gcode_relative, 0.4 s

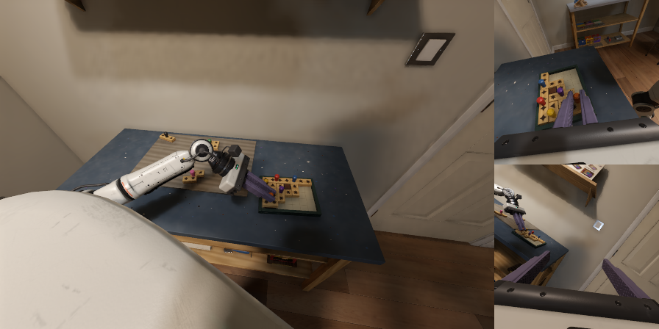R 314 -398 243, 81 58 -7, 56 -72 40, 128. L 449 153 57, 29 -75 -60, -94 -35 -1, 16. Base. Head 33 46. Camera 138 44 525, 59 38 -71, 54 -84 0

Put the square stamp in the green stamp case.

T2 G91 G1 X-0.3 Y0.3 Z-2.4 A0.0 B0.0 C0.0 S0.4
